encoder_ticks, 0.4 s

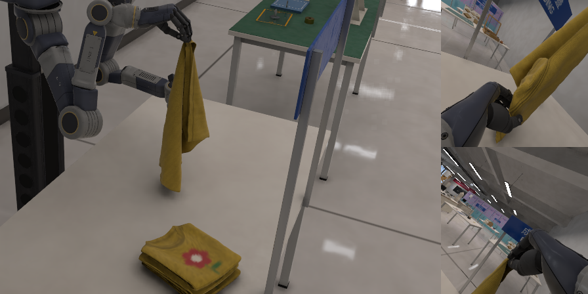R joints 24 51 -23 130 37 -83 13, 479 -94 506, 66 35 -67, 59 31 75, 0, tips 13 39 125, 21 49 125, 4 49 126, -12 47 122, -28 49 109. L joints 17 -7 -21 94 72 -51 -4, 430 -27 140, -4 -95 -30, -100 5 -2, 12, tips 15 -33 125, 21 -62 125, 4 -59 126, -12 -60 122, -28 -63 109. Torso joints 655. Base. Camera 1116 -1482 1051, -29 82 -50, 91 39 11
2316,2633,1788,3526,2465,1100,2199,0,13,39,125,21,49,125,4,49,126,-12,47,122,-28,49,109,2240,1965,1810,3120,2871,1471,2003,12,15,-33,125,21,-62,125,4,-59,126,-12,-60,122,-28,-63,109,655,0,0,2048

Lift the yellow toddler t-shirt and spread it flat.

2316,2633,1788,3526,2465,1100,2199,0,19,73,108,19,30,116,5,38,120,-12,46,122,-28,50,109,2240,1965,1810,3120,2871,1471,2003,0,15,-41,125,21,-54,125,4,-49,126,-12,-50,121,-28,-55,109,655,0,0,2048
